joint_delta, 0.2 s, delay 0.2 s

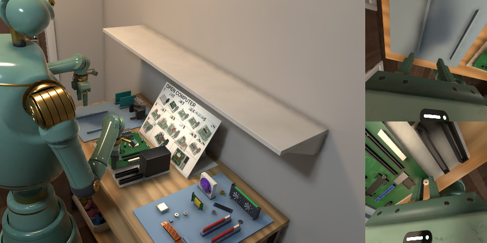R joints 13 7 -40 107 64 -139 128, 330 -72 42, 1 0 -100, -52 -85 0, 15. L joints 16 48 -15 112 100 -132 76, 384 360 131, 0 0 -100, 0 -100 0, 58. Torso joints 389. Base. Camera -188 -1030 964, 58 62 -53, 78 -62 11

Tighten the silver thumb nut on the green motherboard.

R434402601496389475787485 L501500499500500499501500 B500500500
